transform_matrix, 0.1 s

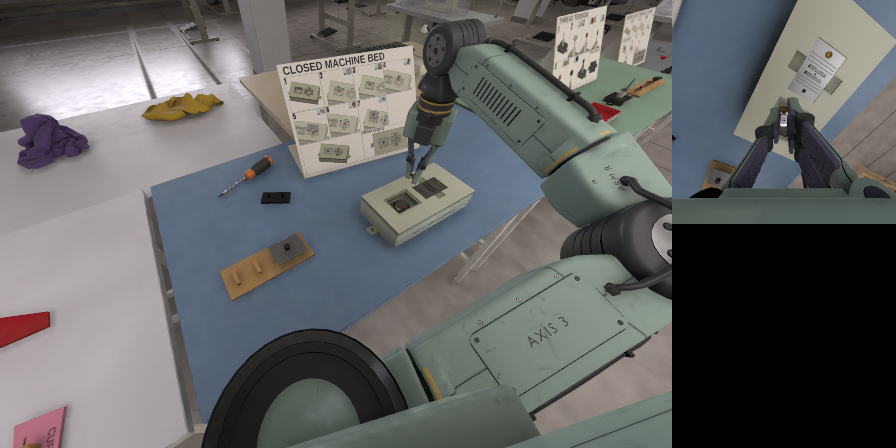R 633 -303 125, 0 1 -100, -65 -76 -1, 8. Base. Head -13 51. Camera 230 -18 491, 62 -15 -77, -23 -97 0
matrix: 0.757 -0.654 0.004 0.633 -0.654 -0.756 0.005 -0.303 0.000 -0.007 -1.000 0.125; gripper: 0.008
base: 0.000 0.000 0.000
head: -0.235 0.884

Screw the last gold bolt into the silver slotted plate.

matrix: 0.766 -0.643 0.005 0.624 -0.643 -0.766 0.007 -0.330 -0.001 -0.008 -1.000 0.114; gripper: 0.000
head: -0.233 0.884
